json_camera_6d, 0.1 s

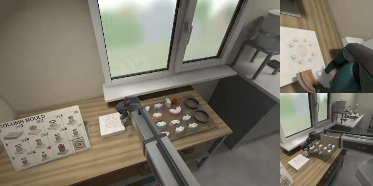R -113 147 938, 16 63 76, -81 -36 47, 7, tips 16 27 121, 16 65 122, 7 33 70, -8 29 64, -17 31 57. Base. Camera 883, 0 -74 -68
{"arm": {"position": [-0.113, 0.147, 0.938], "rotation": [-0.568, 0.687, -0.453, -0.808, -0.360, 0.466], "gripper": 0.007, "thumb": [0.016, 0.027, 0.121], "index": [0.016, 0.065, 0.122], "middle": [0.007, 0.033, 0.070], "ring": [-0.008, 0.029, 0.064], "little": [-0.017, 0.031, 0.057]}, "base": [0.000, 0.000, 0.000]}

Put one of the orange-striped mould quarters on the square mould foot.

{"arm": {"position": [-0.144, 0.150, 0.947], "rotation": [-0.307, 0.770, -0.559, -0.946, -0.183, 0.267], "gripper": 0.000, "thumb": [0.017, 0.038, 0.118], "index": [0.016, 0.056, 0.120], "middle": [0.007, 0.033, 0.070], "ring": [-0.009, 0.029, 0.063], "little": [-0.017, 0.031, 0.058]}, "base": [0.000, 0.000, 0.000]}
